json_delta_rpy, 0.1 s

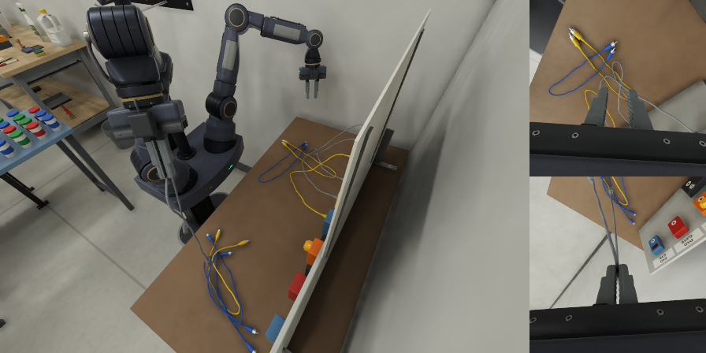R 421 -323 1332, 27 -31 -91, 76 65 0, 4. L 379 464 1057, 17 -25 -95, 83 55 0, 25. Base. Camera 753 -469 1652, -39 53 -76, 85 53 -6

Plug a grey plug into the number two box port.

{"right": {"position": {"x": -0.2, "y": -0.1, "z": 0.9}, "rotation": {"roll": 0.0, "pitch": 0.0, "yaw": 0.2}, "grip": 0.00}}
